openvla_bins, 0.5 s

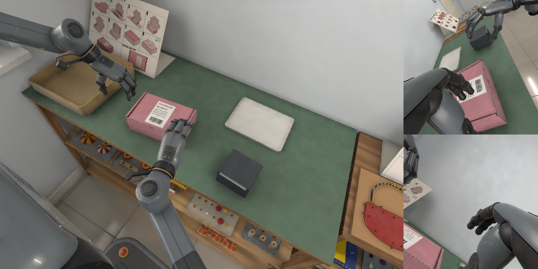R -79 5 752, 18 -24 95, 26 -92 -29, 73, tips 17 2 124, 28 90 125, 6 91 125, -17 91 121. L -294 -143 814, -8 59 80, -99 -16 2, 72, tips 17 -3 124, 28 -91 124, 6 -91 124, -17 -91 121. Base. Camera 773, 7 -58 -81

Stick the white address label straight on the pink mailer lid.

128 128 127 128 128 128 193 128 128 128 128 128 128 128 128 128 128 128 128 127 128 128 128 128 128 192 128 128 128 128 128 128 128 128 128 128 128 128 128 128 128
